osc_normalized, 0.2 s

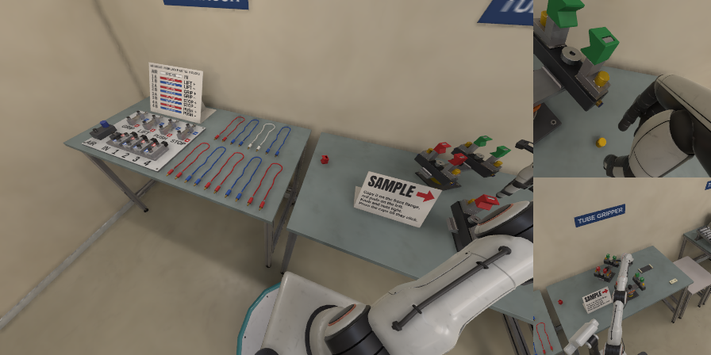R 740 -517 94, -1 2 -100, 78 -62 -2, 27, tips 22 33 177, 21 100 178, 9 62 105, -14 57 94, -30 55 84. Base. Camera 15 183 644, 61 25 -76, 38 -93 0

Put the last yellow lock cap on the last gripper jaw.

[0.030, -0.028, -0.108, -0.005, 0.007, 0.024, 0.61, 0.000, 0.000, 0.000, 0.000, 0.000, 0.000, 0.000, 0.000, 0.000, 0.000, 0.000, 0.000, 0.000, 0.000, 0.000, 0.000, 0.000, 0.000]
